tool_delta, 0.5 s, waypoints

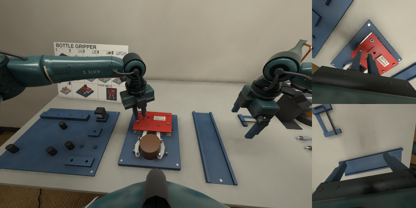R 311 342 287, 0 100 0, -9 0 -100, 110. L -64 365 339, 0 100 0, 89 0 46, 20. Base. Head 0 42. Camera 1278, 0 67 74, 100 0 0

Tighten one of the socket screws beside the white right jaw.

R500500499 L497519498499500424500 B500500500 E499500
